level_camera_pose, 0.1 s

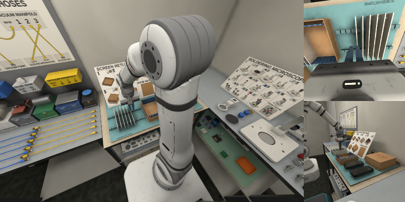R -131 512 422, 1 100 0, -92 1 -39, 8. Base. Head -23 46. Camera 612, 0 72 69, 100 0 0
R467628356501600500408501461008 B500500500 E500500

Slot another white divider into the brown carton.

R464632355500600500408500461009
